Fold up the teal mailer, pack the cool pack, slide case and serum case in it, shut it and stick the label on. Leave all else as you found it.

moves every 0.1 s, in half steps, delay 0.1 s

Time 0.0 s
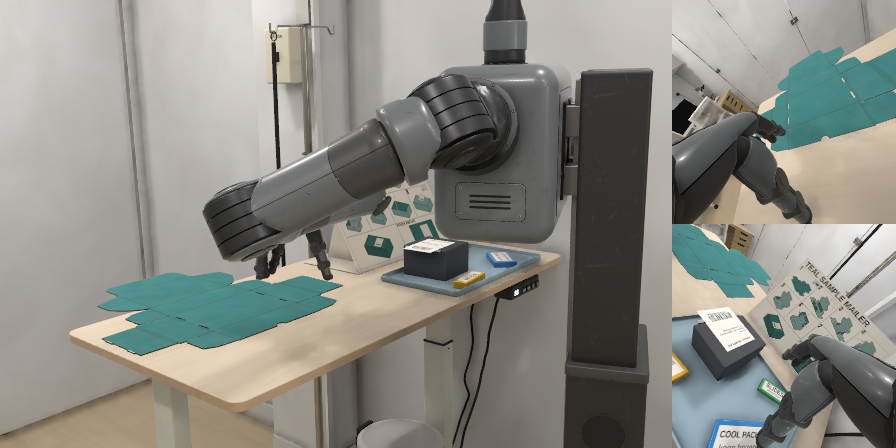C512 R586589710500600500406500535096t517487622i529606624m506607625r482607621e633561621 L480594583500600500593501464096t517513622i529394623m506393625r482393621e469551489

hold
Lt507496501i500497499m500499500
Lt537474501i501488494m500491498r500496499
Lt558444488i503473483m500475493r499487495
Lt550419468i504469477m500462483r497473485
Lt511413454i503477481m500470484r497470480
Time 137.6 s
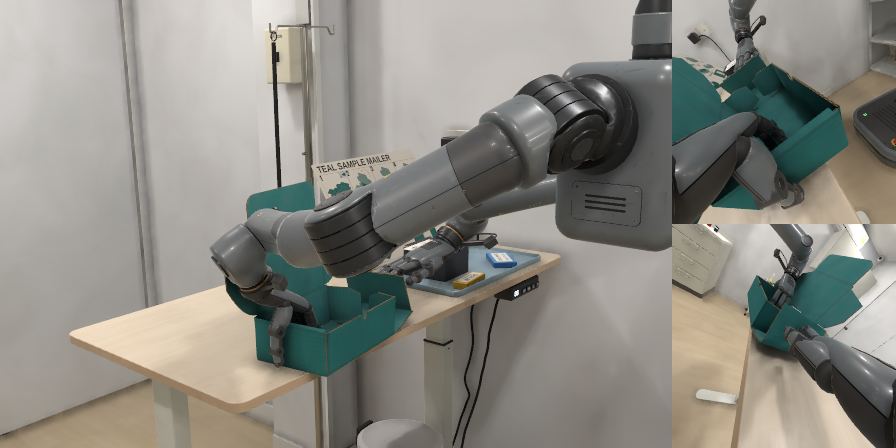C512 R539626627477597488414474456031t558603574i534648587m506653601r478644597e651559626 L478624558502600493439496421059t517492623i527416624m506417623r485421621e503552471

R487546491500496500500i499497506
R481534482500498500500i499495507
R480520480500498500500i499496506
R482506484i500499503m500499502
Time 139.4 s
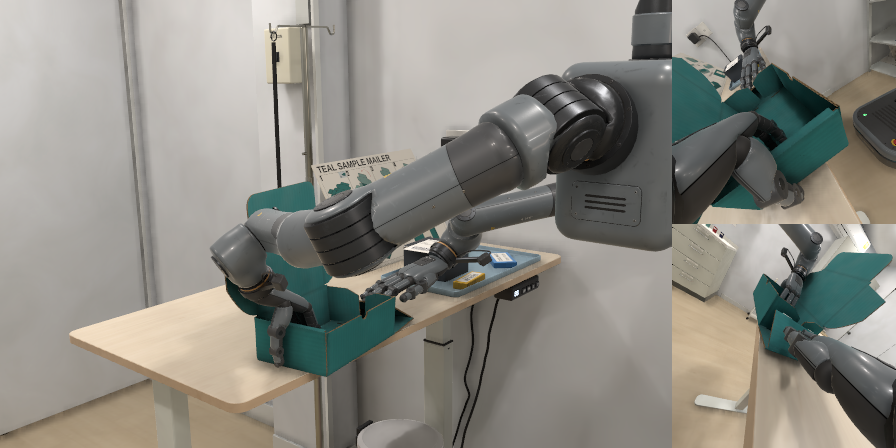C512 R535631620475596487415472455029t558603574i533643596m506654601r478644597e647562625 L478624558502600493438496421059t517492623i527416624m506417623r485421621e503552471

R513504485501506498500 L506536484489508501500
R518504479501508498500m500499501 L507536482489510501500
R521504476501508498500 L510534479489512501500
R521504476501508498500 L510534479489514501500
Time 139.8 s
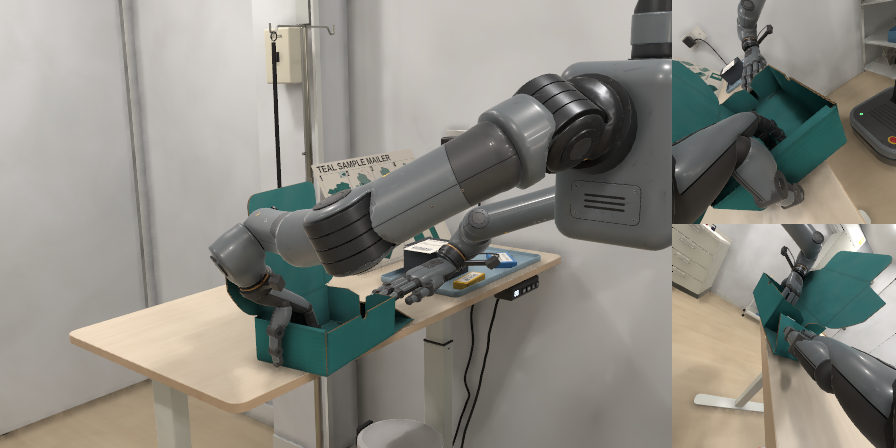C512 R539631616474596489412472461029t558603574i533643596m506653601r478644597e653560625 L478624558501600493434496425059t517492623i527415624m506418623r485421621e503552472

R519502477501508498500 L510536479487512500500
R518502476498506499500i500499502 L511536481489512501500
R519502484500504500500 L511536481489510501500
R524502502501502498500 L511536481489510501500
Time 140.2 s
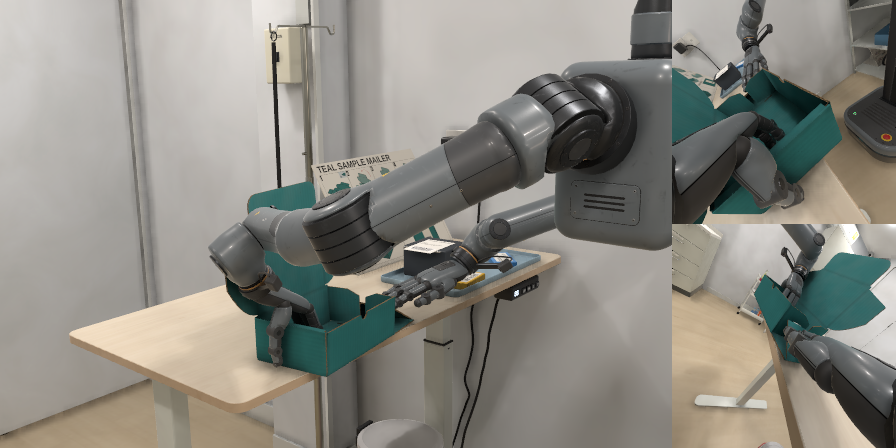C512 R544631612474596490410472466029t558603574i533644596m506653601r478644597e660560624 L479624557501600493430496429059t517492623i527414624m506419623r485421621e502552473

R535500524i500497503
R546498545501498498500i499496504
R557498538501490498500i500497503
R563500509500482500500i500501499
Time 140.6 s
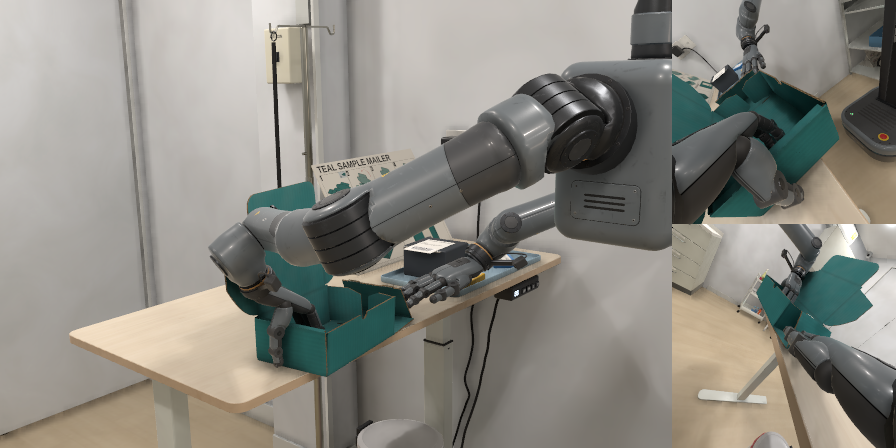C512 R554631619474596490411472463027t558603574i533640599m506653601r478644597e667554626 L479624557501600493429496430059t517492623i527415624m506420623r485421621e502552473

R562502479500478500500i500502497
R561506460498476499500e535486493
R557508449498474499500e529486493
R557510446498474499500i500501499
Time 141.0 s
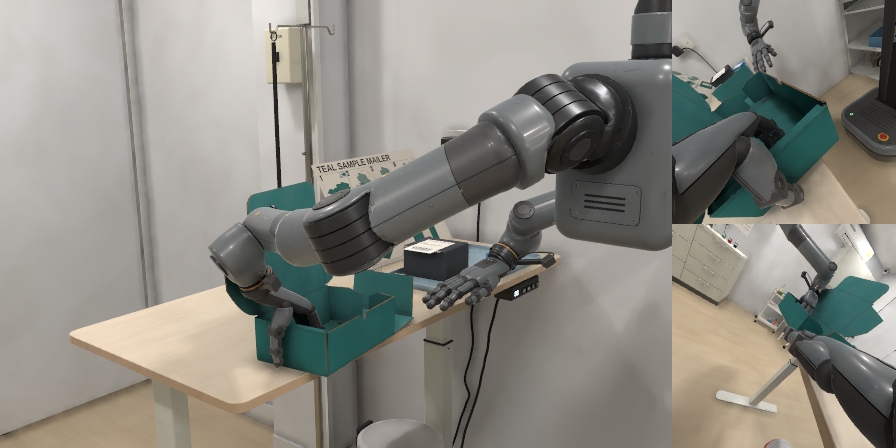C512 R569631611476596485420472448028t558603574i533642597m506653601r478644597e675550624 L479624557501600493429496430059t517492623i527415624m506420623r485421621e502552473

R543508458500480497500
R518504481
hold
hold
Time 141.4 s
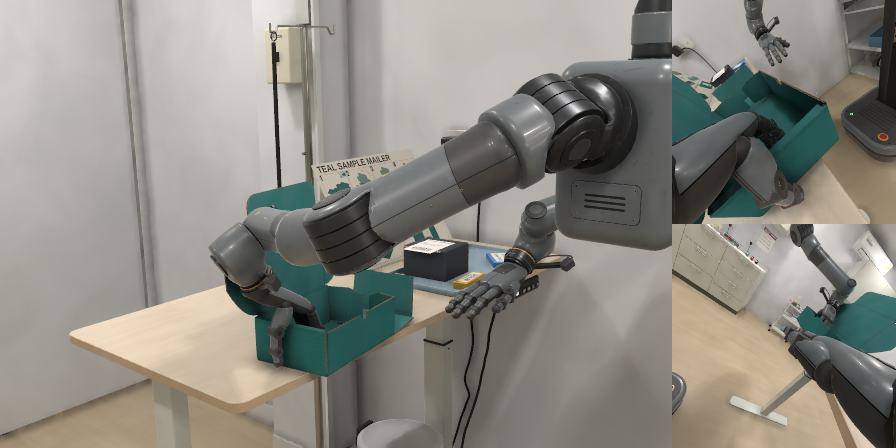C512 R575632605478596483424473441029t558603574i533643596m506653601r478644597e678549623 L479624557501600493429496430058t517492623i527415624m506420623r485421621e502552473

hold
R497502500500498500500
Ri500500501
Rt511492505i499495506m500498503
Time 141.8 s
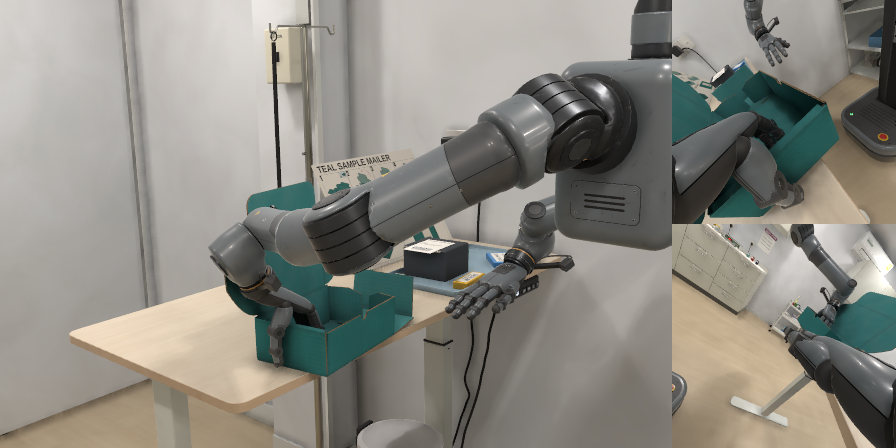C512 R575632605478596483425472440029t558603574i533643596m506653601r478644597e678549623 L479624557501600493429496430058t517492623i527415624m506420623r485421621e502552473

Rt523468521i498488513m500488511r501495506
Rt514438538i497473522m500471519r501487512
Rt480415544i497474519m500466518r503473519
Rt446418530m500469511r503471517
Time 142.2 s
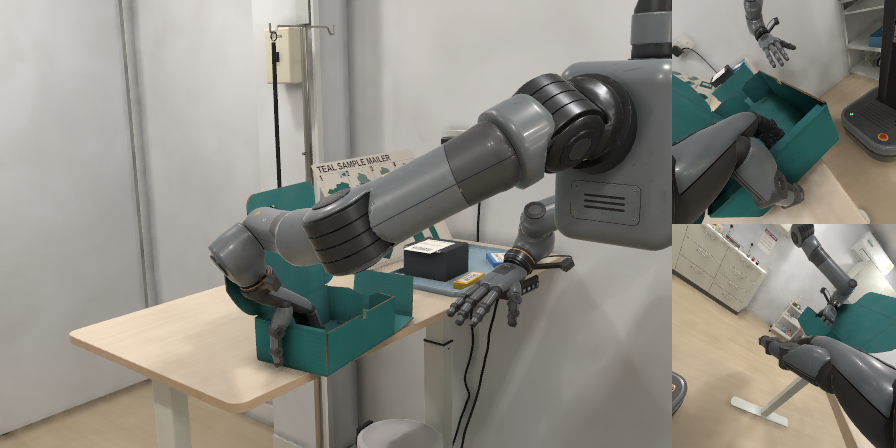C512 R575632605478596483425472440061t574546611i530619617m506626620r480630610e678550623 L479624557501600493429496430058t517492623i527415624m506420623r485421621e502552473

Rt446443511i499487506m500481504r502479511
Rt469469498r501488505
Rt487487497
Rt493498499i500497501m500498500
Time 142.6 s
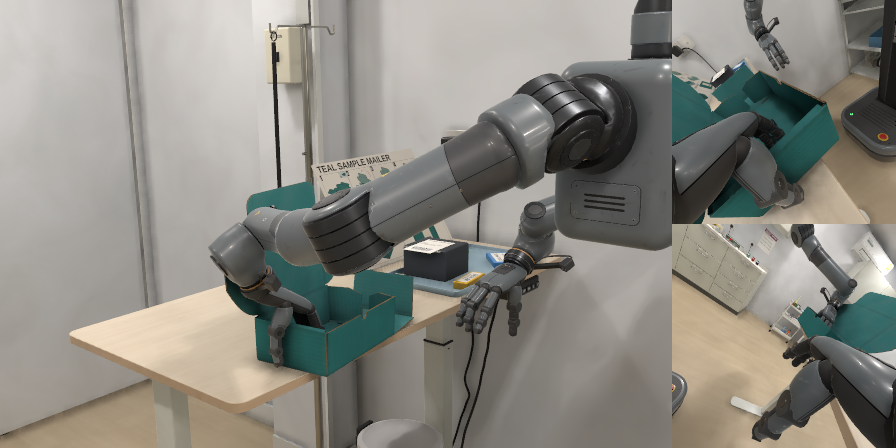C512 R575632605478596483425472440096t522488622i529607623m506607624r482607621e678550623 L479624557501600493429496430058t517492623i527415624m506420623r485421621e502552473

R497474500501498498500t495512502i499489502m500493501r501493500
R494434500503494497500t497518501i498484501m500488500r501488500 L505534485492504504500
R494410500503490497500i499486500m500487500r501488500 L502534486492504506500
R494404500503490497500t500511500i499489500m500488500r501488500 L502534486494502508500
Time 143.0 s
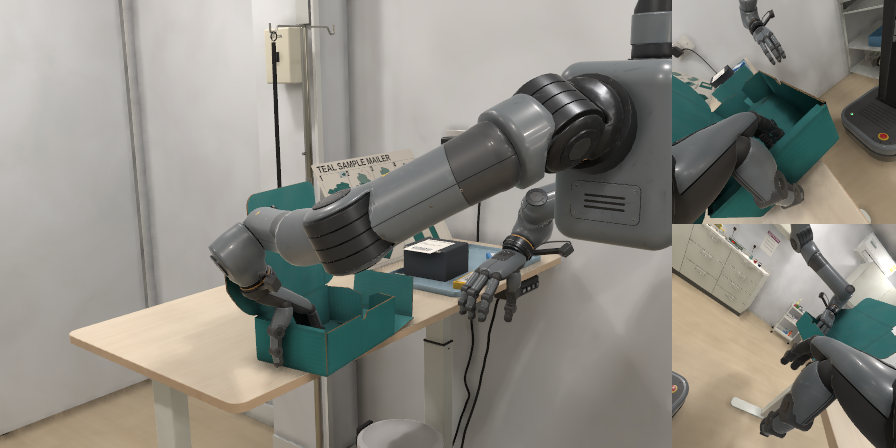C512 R575618605481597484427475436071t517505623i527590624m506594624r483594621e679542625 L479624557499600494428495430059t517492623i527414624m506419623r485421621e502552473

R487406502503490497500t500506500m500488500r501488500e498448514 L500536487494502508500
R474410506501488496500t500507500i499494500m500489500r501489500e486462517 L498536490494502508500m500495501r500498500
R450428513501488496500i500495500m500495500r500495500e465492520 L498536490494502508500r499493500
R425454520502488494500t500501500i500499500m500501500r500496500e437520525
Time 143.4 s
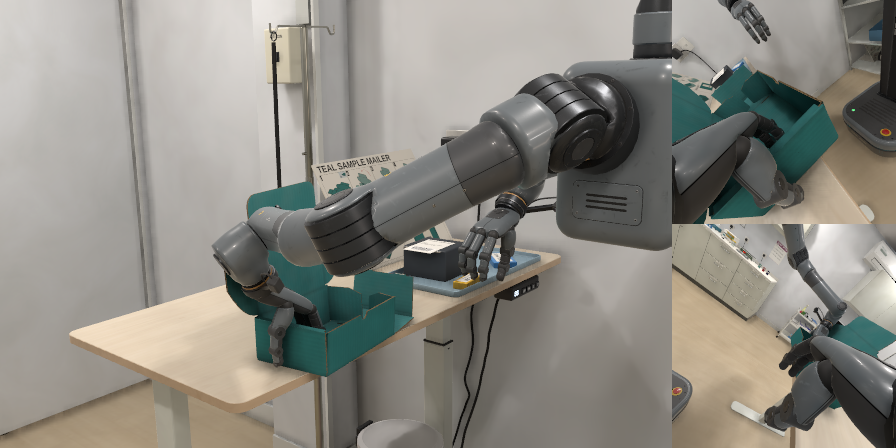C512 R570601606484597485432478430055t517512624i527583625m506583624r484583621e676535628 L479624557497600496428495430060t517492623i527413624m506418624r484418621e503552471

R408476524504488495500t500508500i500496500m500499500r500498500e415534525 L496536492
R401490526503490497500t500501500i500499500m500498500 Lt500501500i500501501m500496501
R400494525503492497500t500505500i500496500m500497500 Lm500495501
R400496525503492497500t500497500i500501500 L498536493m500494502
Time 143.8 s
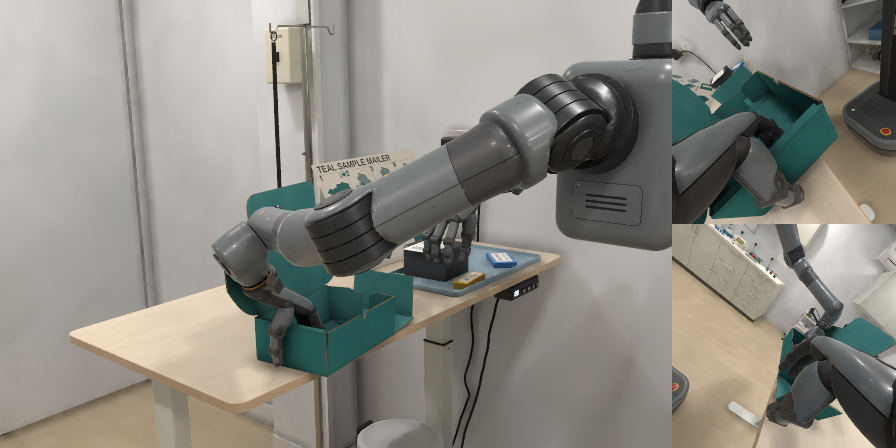C512 R551596611488598486437481425050t517515624i527580625m506582625r484581621e656542633 L479624557497600495428495431061t517492623i527413624m506417623r484414621e503552471

R399496527503490497500i500501500 Lm500494502
R401498526505490497500i500501500 Li500502501m500493502
R408514522505492497500 Lm500492502
R422540515504494498500
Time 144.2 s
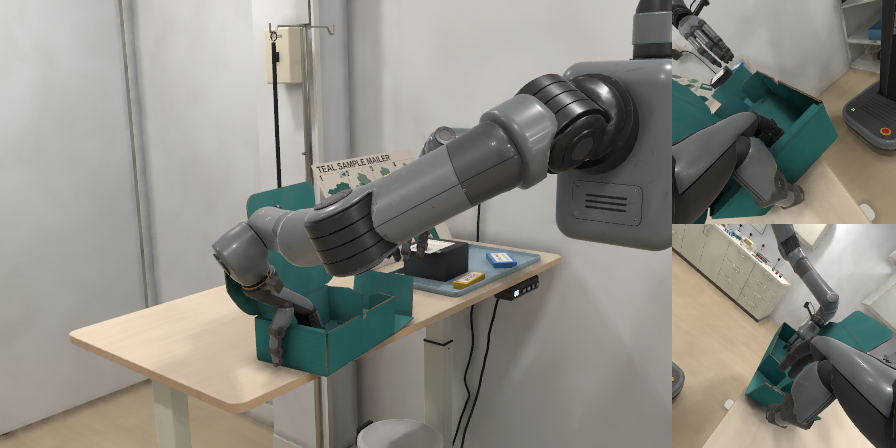C512 R531596616491599487442485420052t517513624i527581625m506581625r484581621e632546632 L479623557497600496428495431061t517493623i527413624m506417624r484414621e503552471

R445558509e437514481 Lm500491502
R473562501 Li500503501m500490502
R488562498
R493560496500500500500 Lm500489502
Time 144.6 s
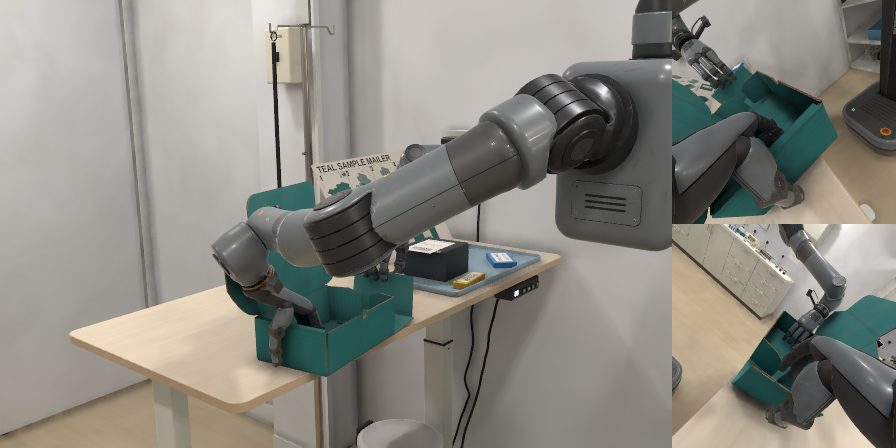C512 R524608616492599488444486419052t517513624i527581625m506581625r484581621e623550628 L479623557497600496428495431061t517493623i527413625m506417624r484414621e503552471

R491554498
R490554497 Li500504501m500488502
R491542498 L498538493
Lm500487502
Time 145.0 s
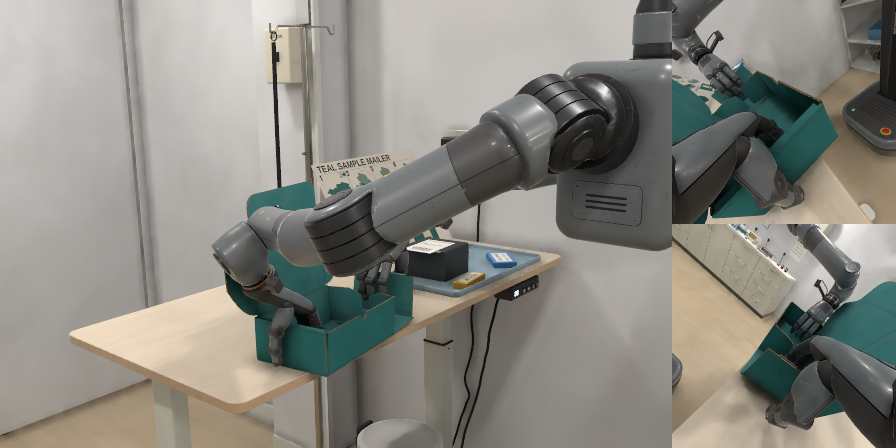C512 R523618615492599488444486418052t517513624i527581625m506581625r484581621e620554624 L479623557497600496428495431061t517493623i527413625m506416624r484414621e503552471

R495506503 Lm500487502
Lm500486502
Li499505501
hold
Lm500485501
R492506506 Li499506500
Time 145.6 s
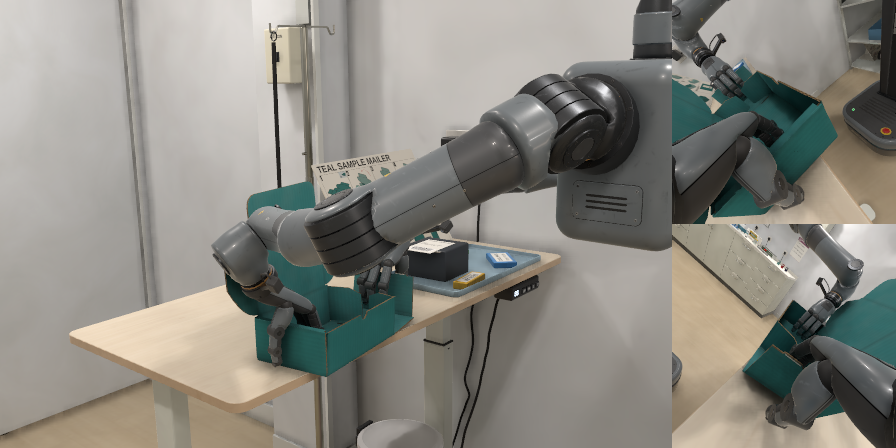C512 R523619615492599488444486418052t517513624i527581625m506581625r484581621e621554624 L479623557497600496428495431062t517493623i527413625m506416624r484414621e503552471

Lm500485501
L498538493
Lm500487502
hold
Rt501508500i501510500m500491500r499510500 Li499507500m500488502
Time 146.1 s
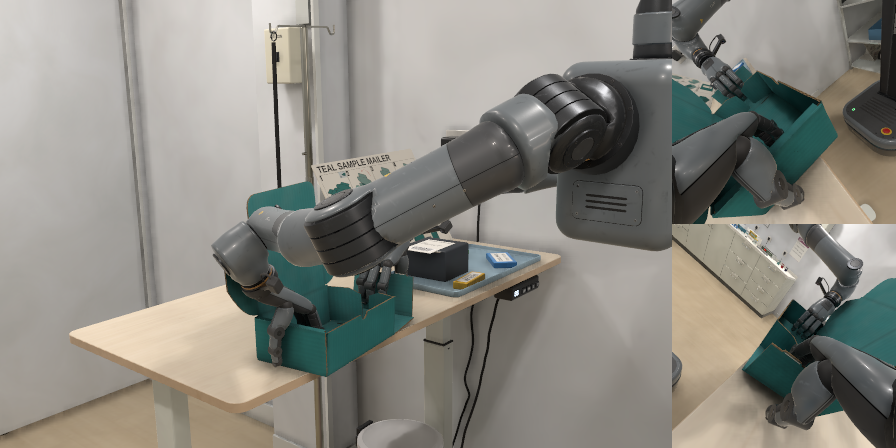C512 R523619615492599488444486419052t517513624i527581625m506581625r484581621e620554624 L479623557497600496428495431063t517493623i527413625m506413624r484414621e503552471

Rt503519501i501507501m500492503r499516499
Rt503520500i501509500m500491501r499516499
Rt503521499i501507500m500489499r499511499
Ri501507500m500487498r499507500
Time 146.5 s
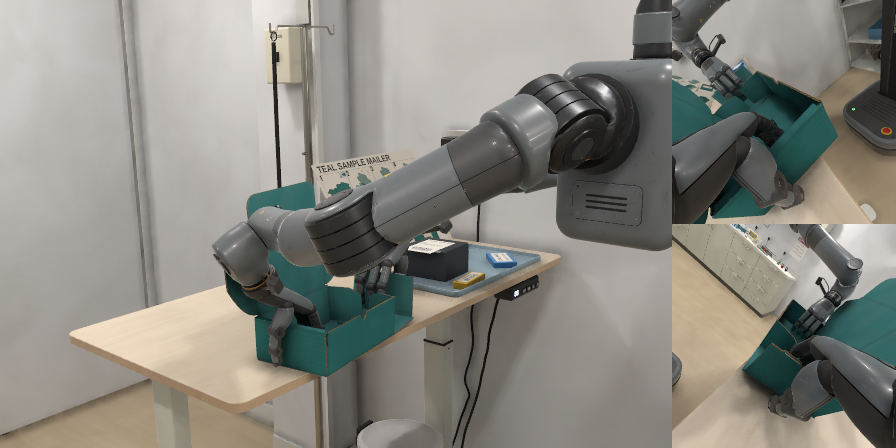C512 R523619615492599488444486419034t520531624i528590625m506572626r483597621e620554624 L479623557497600496428495431063t517493623i527413625m506413624r484414621e503552471

Ri500505500m500488498r499506500
Ri500505499m500489497r500505500
Rt501503499i501505499m500490497r500505500
Rt501506497m500490496r500505500 Li499508499
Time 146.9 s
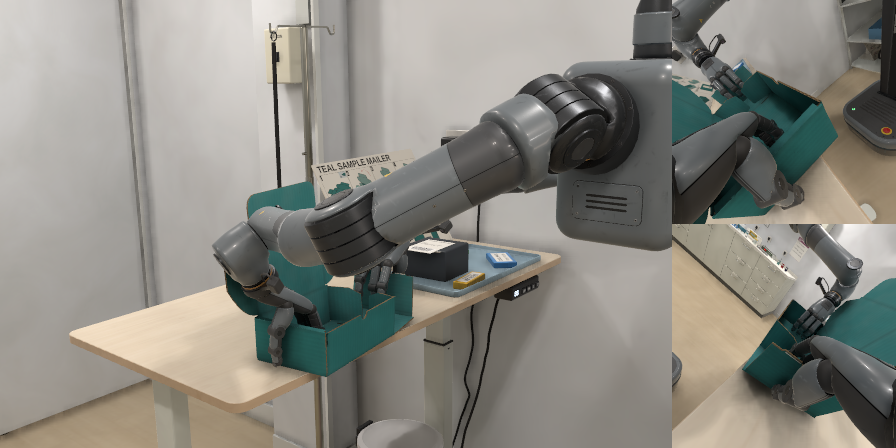C512 R523619615492599488444486419021t521540623i528598625m506557624r482605621e620554624 L479623557497600496428495431063t517493623i527413625m506413624r484414621e503552471

Rt501505497m500488495 Lm500488502
Ri500502500m500487494 Li499508500m500489503
Rt501509496i500502500m500487493 Li500504500
R495504503t502514495i500503500m500486492
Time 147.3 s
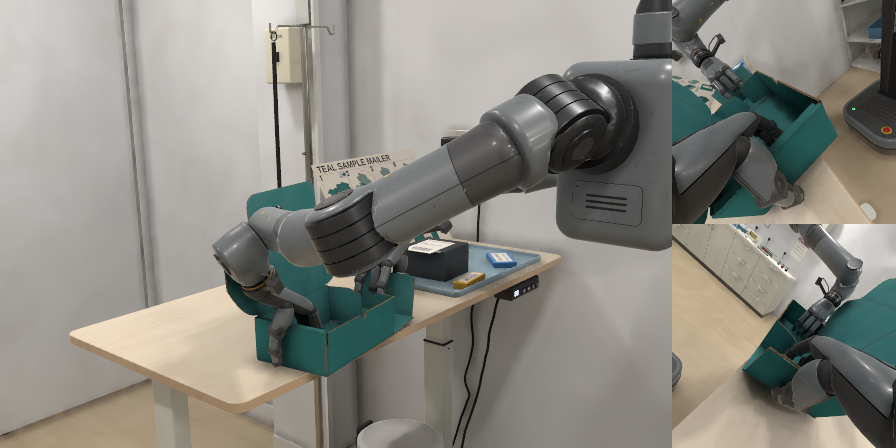C512 R523619615492599488444486418024t521538623i529602624m506553623r482609621e620554624 L479623557496600496428495431061t517493623i527418624m506413624r484414621e503552471

Rt503518493i500504499m500486491 Li500501500
R492498501508500494500t504522491i501505498 Li500500501
R487488494520500486500 Li500499501m500489504
R485482490526502482500 Li500498501
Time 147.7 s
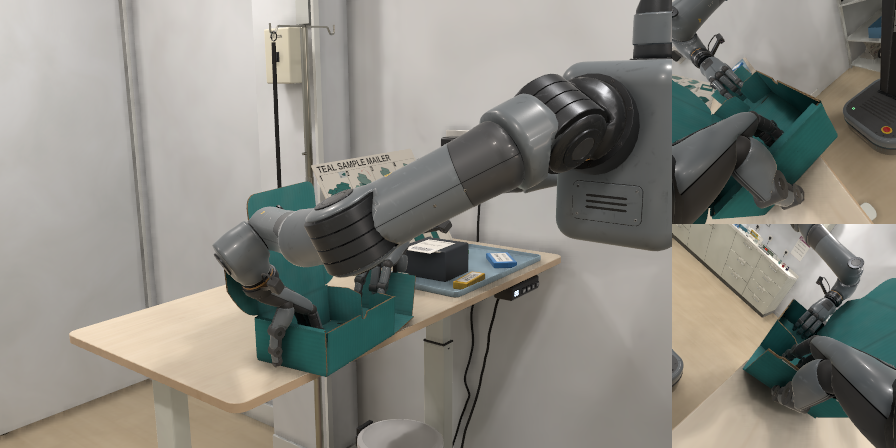C512 R522618615495600493444491417023t522540623i529605624m506554623r482609621e619552625 L479623557496600496428495431060t517493623i527419625m506413624r484414621e503552471

R483482489526502482500t501505499m500495497e475462508 Li500497500
R482484487521500484500t501510498m500492496 Li500497500m500490503
R483484489516500487500t502514495m500490494r500501499 Li500496500
R485482487511500491500t503517493m500487492 Li500496500m500491503
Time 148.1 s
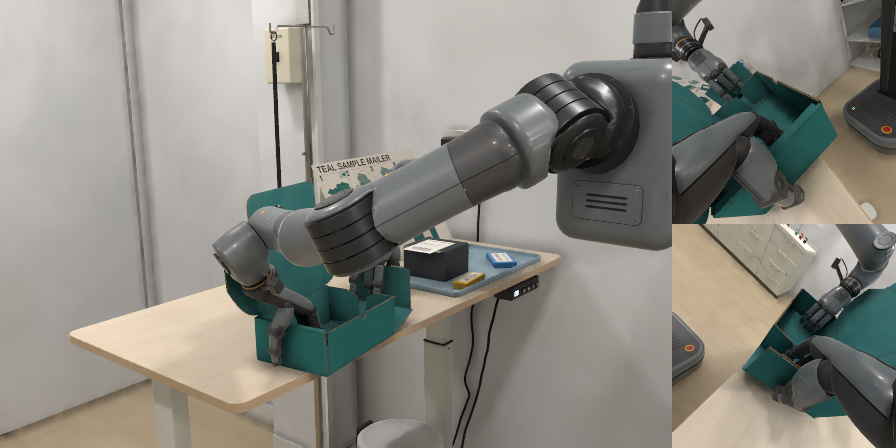C512 R521613612507599511444513418024t521539624i529604624m506554623r482609621e613545626 L479623557496600497428495431061t517493623i527417625m506413624r484414621e503552471

R485482487508500494500t502515494r500502499 Li500495500
R483484489505502494500r500502499
R483484489503502497500 Li500495500
R482484484501500498500 Lm500492503
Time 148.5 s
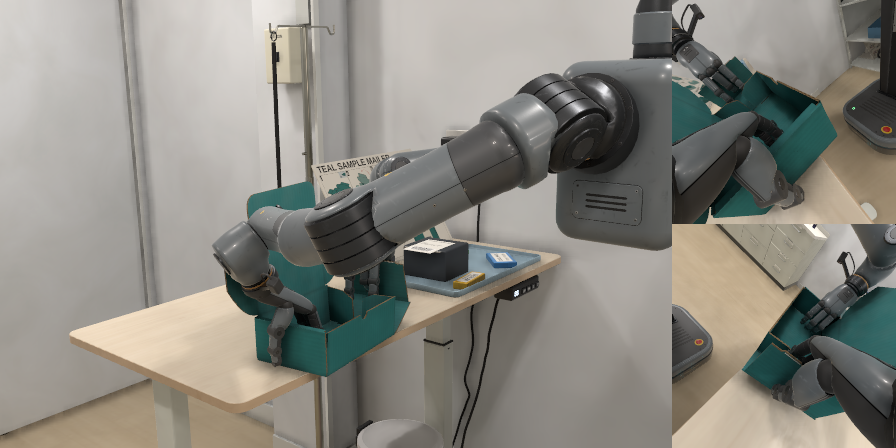C512 R519609609511598517445520419023t521541623i529604624m506555623r482610620e610542625 L479623557496600497428495431062t517493623i527415625m506412624r484414621e503552471

R478482479503500497500
R475482476507502495500
R474486472511502493500 Lm500492504
R472490468515500489500 Li500496500
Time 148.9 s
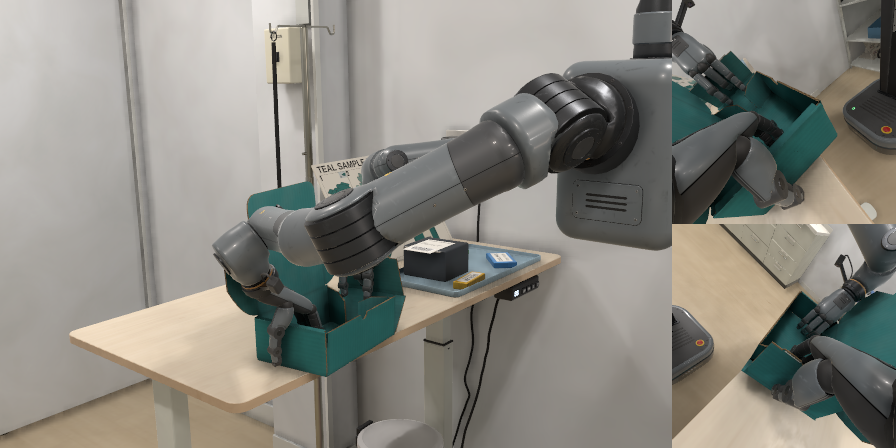C512 R516605604514597521445525420023t521541623i529604624m506555623r482610619e605540623 L479623557496600497428495431063t517493623i527415625m506413624r484414621e503552471

R472494468520500486500 Lm500493503
R470500467524500484500
R469502466526500482500
R477504475520502486500 Li500500499
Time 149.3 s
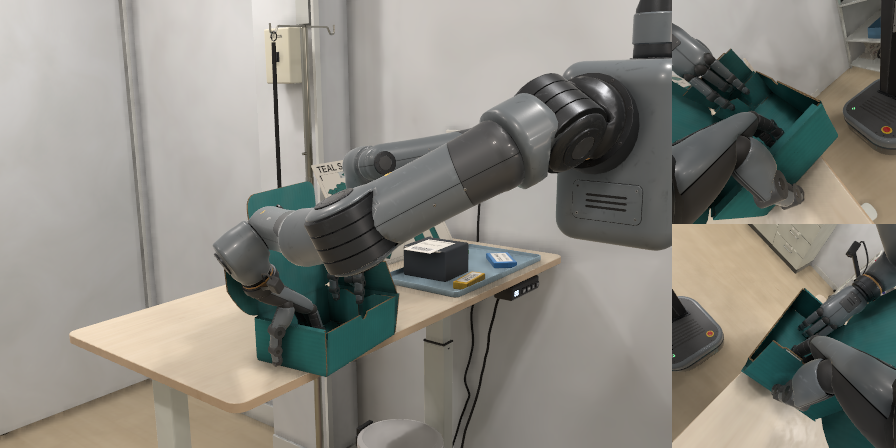C512 R511603598524590536449543425023t521541623i529604624m506555623r482611619e593536614 L479623557496600497428495431063t517493623i527412625m506414625r484414621e503552471

R485502490
Li500501500
Li500502500
R495502503 Lm500492504
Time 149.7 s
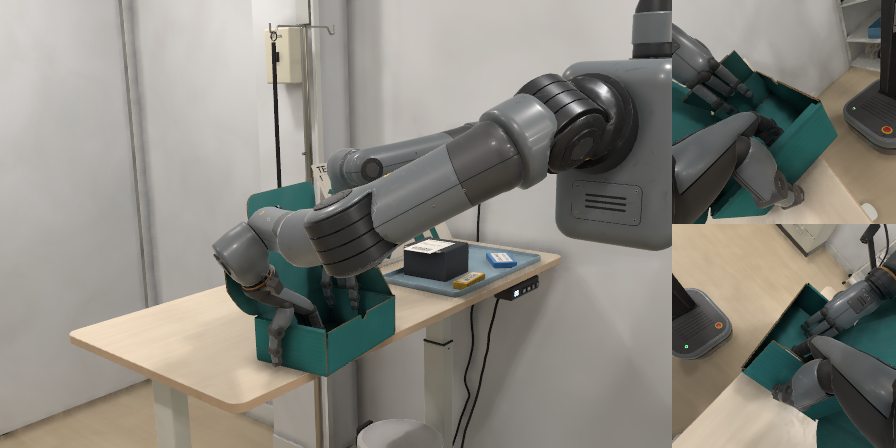C512 R510603595528587541451550429023t521541623i529604624m506555623r482611619e590536611 L479623557496600497428495431063t517493623i527413624m506414624r484414621e503552471

Li500502500
Rt500501500i500503499m500497499r500499501
R493504502i500501500m500499500
Rt500500499m500500499r500501500
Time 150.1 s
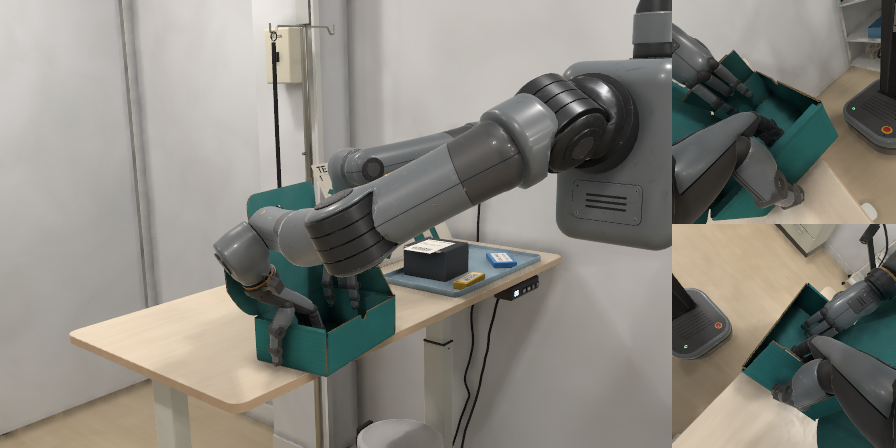C512 R510603595528587541451550429025t521539624i529606624m506555624r482611620e590536611 L479623557496600497428495431062t517493623i527414624m506414624r484414621e503552471

Rt500500499m500501499r500501499
R493504502t500499499i500501499m500501499 Lm500491504
Rt500498500i500501500m500502500 Li500500501
Rt500492500m500507500r500499500
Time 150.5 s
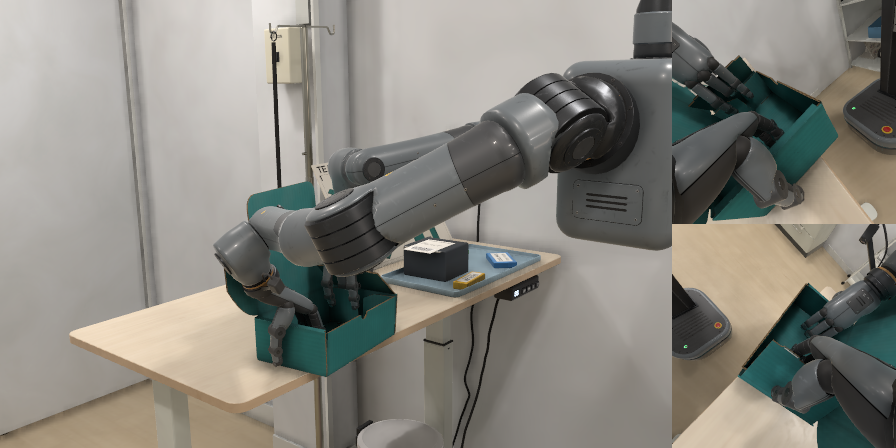C512 R510603595528587541451550429028t521537623i529605623m506557623r482611619e590536611 L479623557496600497428495431062t517493623i527414624m506414624r484414621e503552471

Rt498477500m500515501r500498501
Rt497467499m500519501r500497502
Rt496468498m500517501r500497502
Rt498489499m500514500 Li500500499m500491503
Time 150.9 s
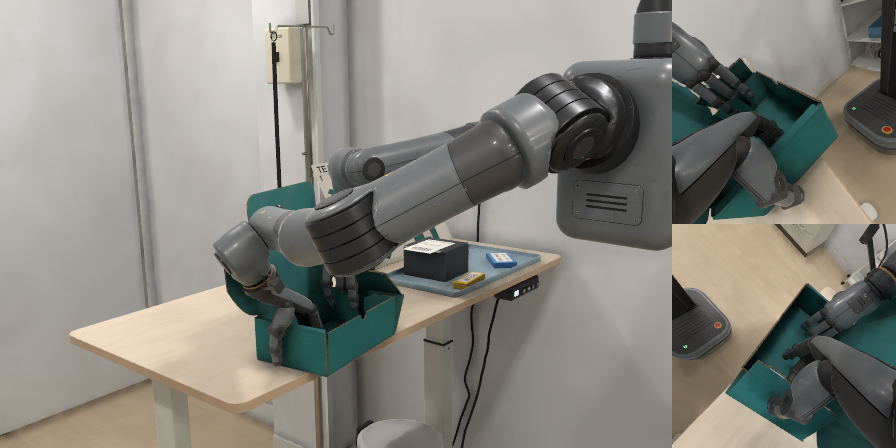C512 R510603595528587541451550429063t518511623i529606623m506574624r482609620e590536611 L479623557496600497428495431062t517493623i527414625m506414625r484414621e503552471

Rt499502500m500508500
Rt500507501r500499500
hold
hold
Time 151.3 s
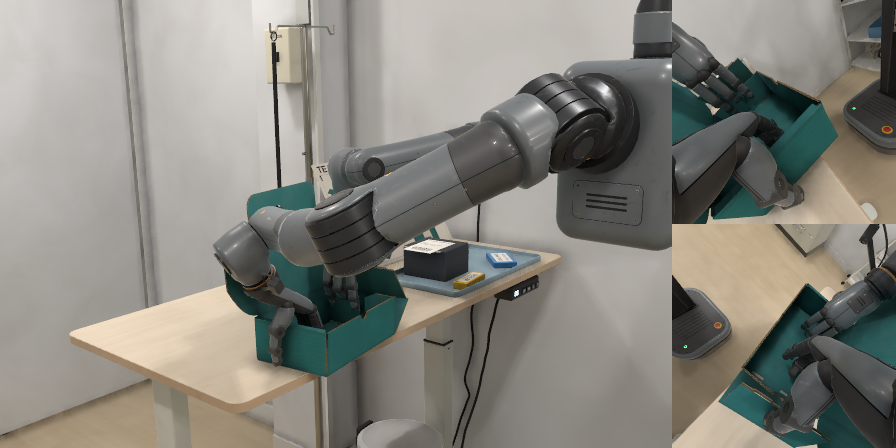C512 R510603595528587541451550429073t517507623i529606623m506585624r482607621e590536611 L479623557496600497428495431062t517493623i527414624m506413625r484414621e503552471

hold
hold
Rt500502500
Ri500498500
Rt499502500i500497501r500499500
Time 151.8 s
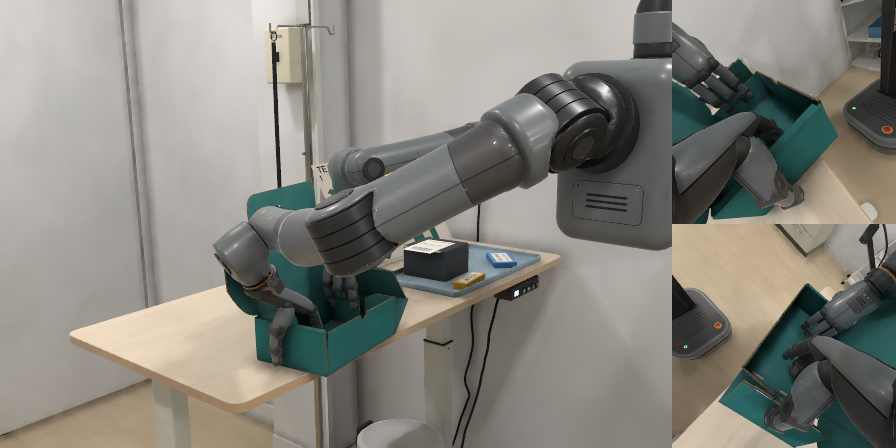C512 R510603595528587541451550429070t517508623i529605624m506585624r482607621e590536611 L479623557496600497428495431062t517493623i527414624m506414625r484414621e503552471

Ri500497501r500497500
Ri500497501r500496500
Rt500500501i500496501r500496500
Ri500496500r500496500
Ri500495500r500496500
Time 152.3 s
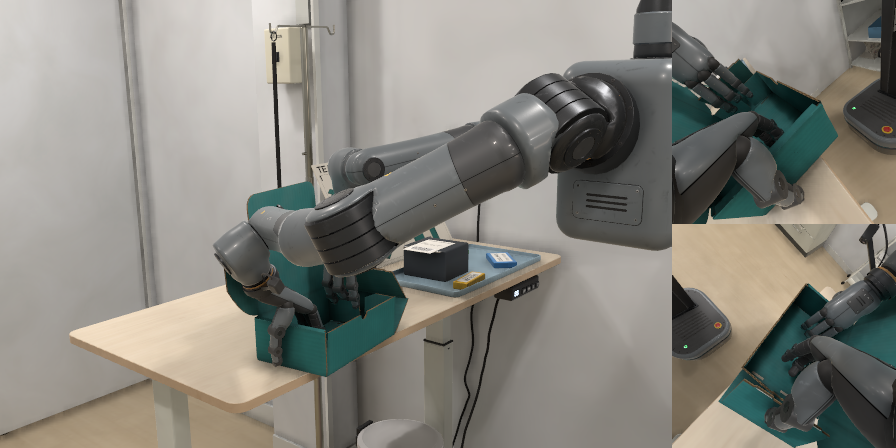C512 R510603595528587541451550429067t516509624i528600625m506585624r483601621e590536611 L479623557496600497428495431062t517493623i527414624m506414625r484414621e503552471

Ri500496500r500496500
Rt500500499i500496500r500496500
Ri500496500r500496500
Ri500496500r500496500
Ri500496500r500495500
Ri500496500r500495500
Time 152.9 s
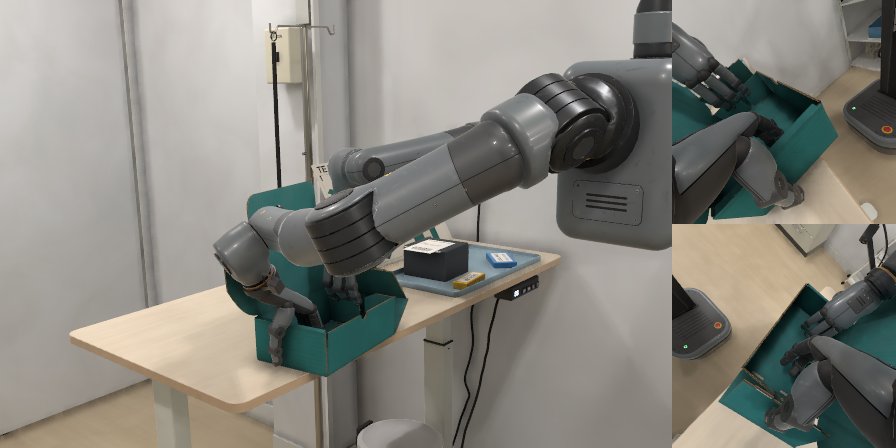C512 R510603595528587541451550429064t516509623i528592625m506585624r483594621e590536611 L479623557496600497428495431062t517493623i527414624m506414625r484414621e503552471

Ri500495500r500495500
R493500505i500495500r500496500
R496482507492500504500r500496500
R501460514482502511500i500498500r500496500e532484540
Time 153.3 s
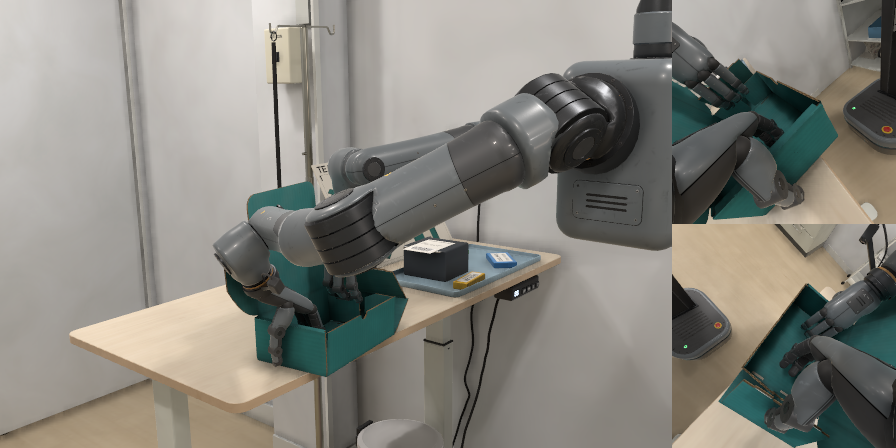C512 R510602595528587541450549428061t516509623i527586625m506585624r484589621e591535613 L479623557496600497428495431062t517493623i527414624m506413625r484414621e503552471

R509438526473506519500
R520424538465510526500
R538438554463518529500 Lm500493502
R552462565467524527500
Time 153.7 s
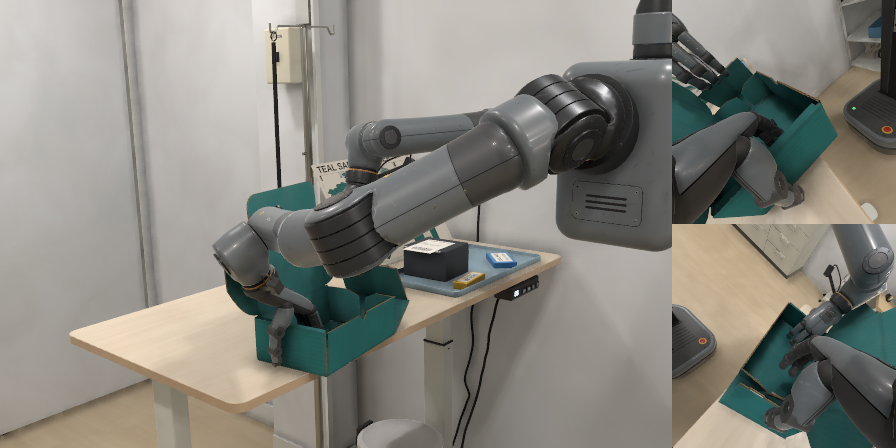C512 R514587600513597520440524424060t516509623i527585625m506585624r484585621e610534627 L479623557496600497428495431063t517493623i527414624m506413625r484414621e503552471

R560488572472528524500 Lm500493503
R565508571478528520500
R568518571482528519500e625510520 Li500499501
R567520570483528517500
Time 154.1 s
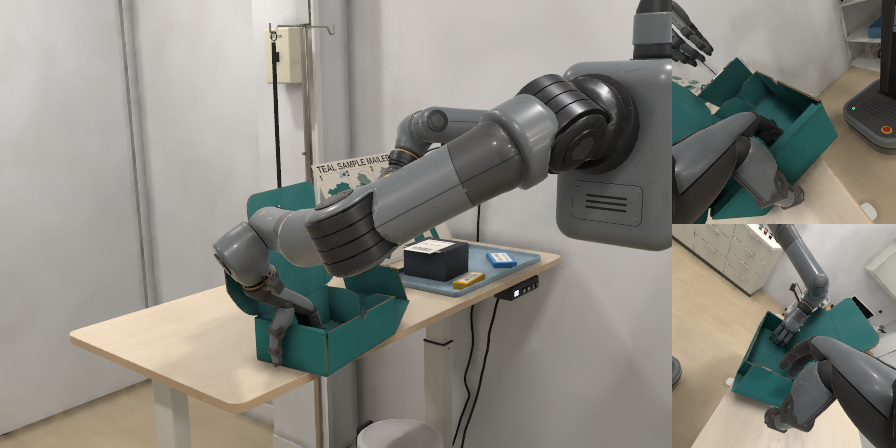C512 R528585614496600500424497435060t516509623i527585625m506585624r484585621e638538635 L479623557496600497428495431062t517493623i527415624m506414624r484414621e503552471

R565522571483528517500
R561520567484526515500
R535514543489516509500
hold
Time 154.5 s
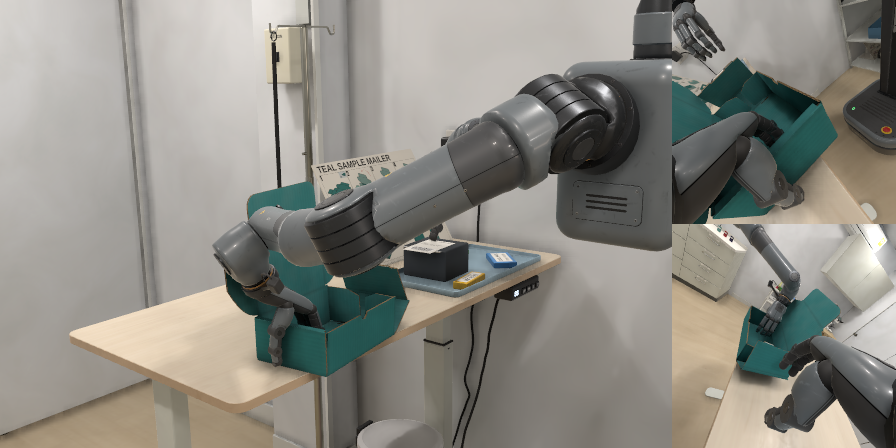C512 R543587627482598491414480453060t516509623i527585625m506585624r484585621e658539633 L479623557496600496428495431062t517493623i527415625m506414624r484414621e503552471

R492506504 Li500498500
hold
Li500498500
hold
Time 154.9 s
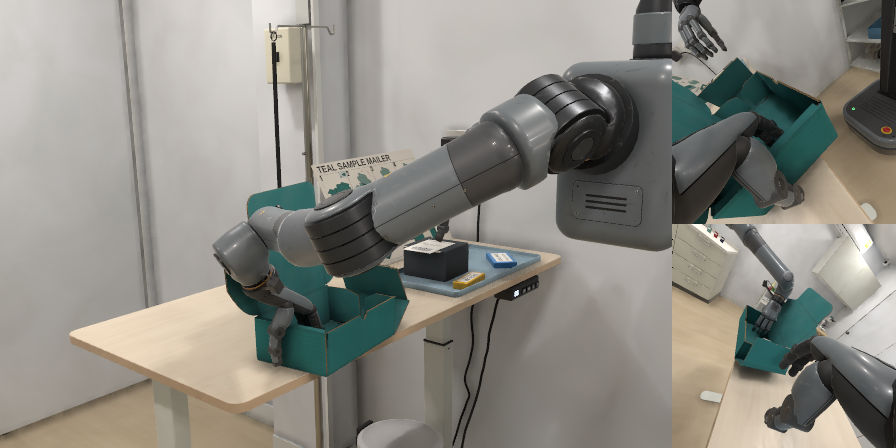C512 R543588627481598490414479454060t516509623i527585625m506585624r484585621e658539633 L479623557496600497428495431063t517493623i527414625m506413624r484414621e503552471

Rt505502501i500503500m500501500 Li500498500
Rt531519499i502515498m500512502r500504500
Rt552543487i504539487m500535498r499515499
Rt549564469i505547477m500549490r497535493 Lm500494503
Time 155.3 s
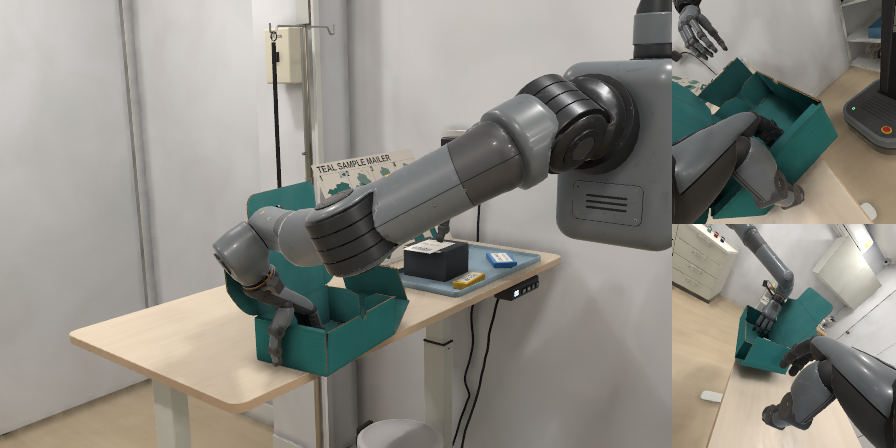C512 R543588627481598490414479454060t537518624i528595624m506593626r484588621e658539633 L479623557496600496428495431062t517493623i527415625m506413624r484414621e503552471

Rt518571456i504538476m500547481r495550479
Rt489556462m500532480r496540478 Lm500494504
Rt481531479i501509492m500516487r498522484
Rm500508492r499508493 Lm500494504
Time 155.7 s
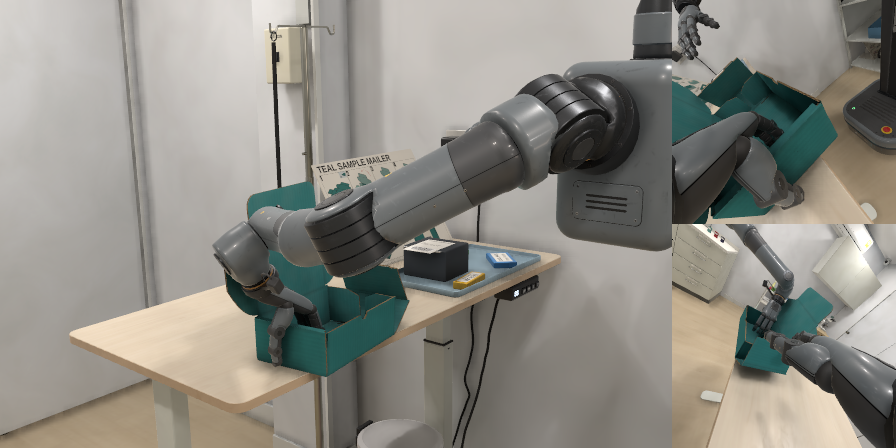C512 R543588627481598490414479454031t568597577i533640599m506648607r479640601e658539633 L479623557496600497428495431062t517493623i527415625m506413624r484414621e503552471

Rt494504498 Li500498500
Rt500500501i500498502m500501499
Rt517482511i499490510m500494506r500498502
Rt520453530i498481517m500480516r501491509
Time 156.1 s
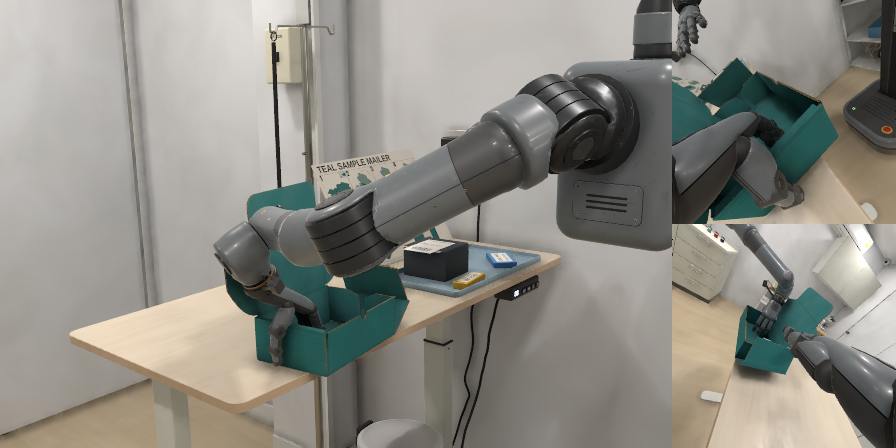C512 R544588627481598490414479454030t564599577i533640600m506651603r478644598e658539633 L479623557496600497428495431062t517493623i527414625m506414625r484414621e503552471

Rt499425543i497474520m500471518r502481515
Rt456410539i497475516m500463515r503474517
Rt442427520i498481510m500474508r502480512
Rt458459504r502484507 Lm500492503
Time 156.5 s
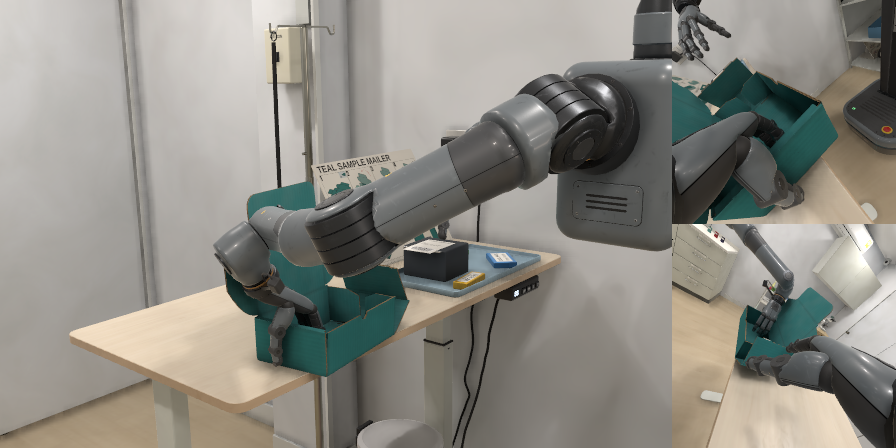C512 R544588627481598490414479454082t552516624i530613621m506615623r481621615e658539633 L479623557496600497428495431062t517493623i527414625m506414625r484414621e503552471

Rt483481497r501489505
Rt491493497
R484506497497496503500t494497499m500499500
R459516481490486512500t495500500
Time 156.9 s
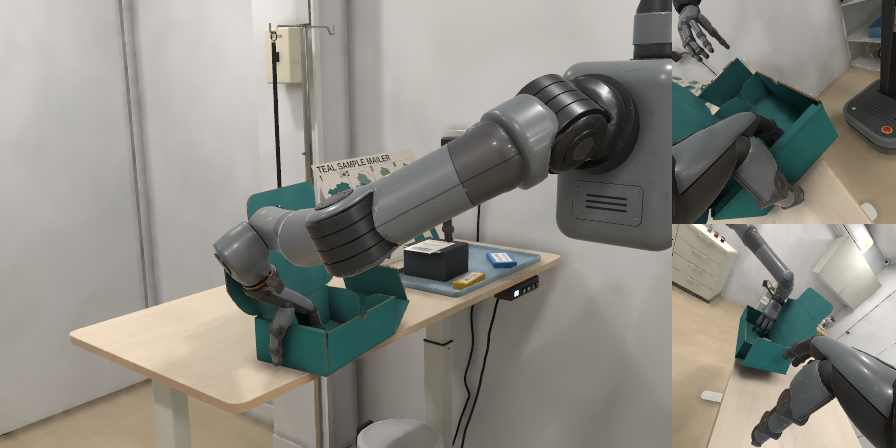C512 R543588627481598490414479453096t520487622i529606623m506608625r482608621e658539633 L479623557496600497428495431063t517493623i527413625m506414624r484414621e503552471

R438526465482476519500t498500500 Li500500501
R429532460480470520500
R427530459479470522500
R427530459479472522500
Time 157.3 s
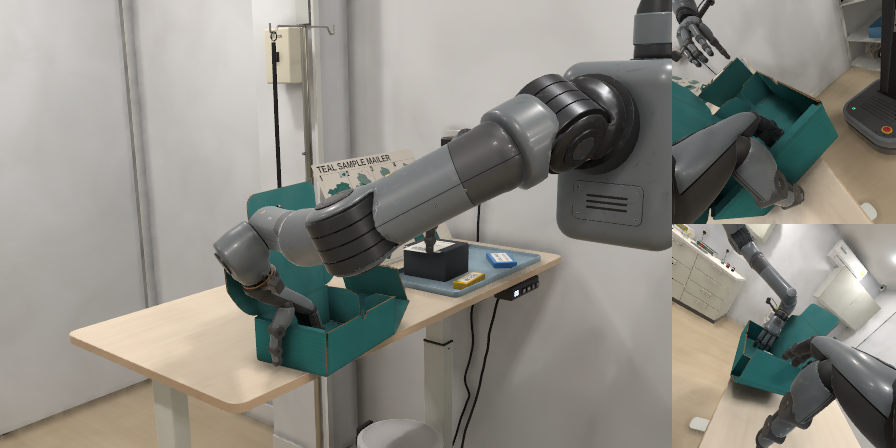C512 R531592619471592473429461442096t517487622i529606623m506607625r482607621e643553630 L479623557496600496428495431063t517493623i527413625m506414625r484414621e503552471

R429532460482472521500e409542468 Li500501499
R430536462482474521500e402532461
R439548467484478518500
R460566476491488511500
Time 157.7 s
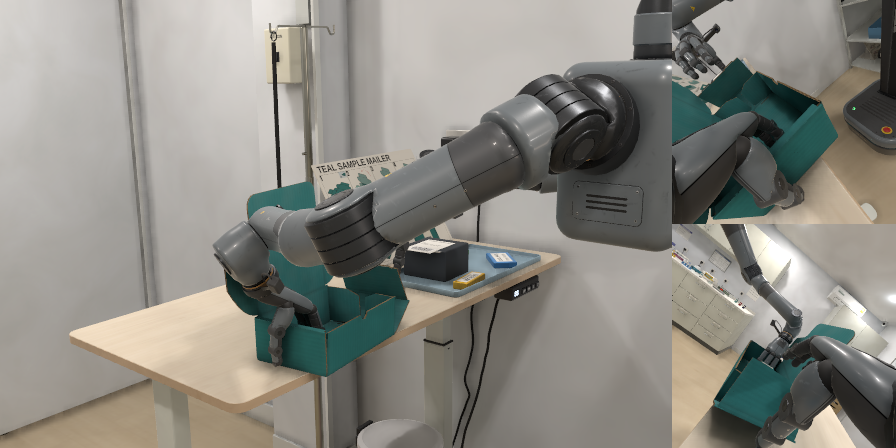C512 R517599609465581453450441436096t517487622i529606623m506607625r482607621e622561621 L479623557496600497428495431062t517493623i527414625m506414624r484414621e503552471

R474568481497496503500
R475538476
R472500471
R474484472
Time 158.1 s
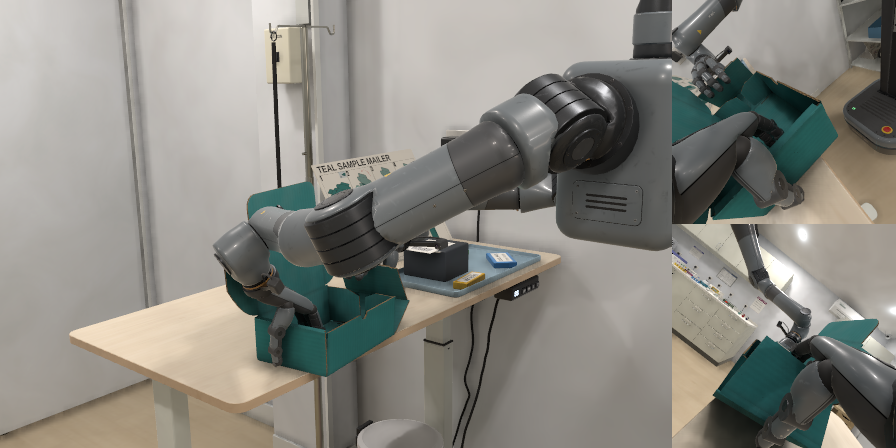C512 R511608602464579450455438436096t517486622i529606623m506607625r482607621e616564616 L479623557496600497428495431062t517493623i527414624m506414624r484414621e503552471

R475482476
R475484476503500497500e496490507
R474486475504500495500t500501500
R472490474505500494500t500502501
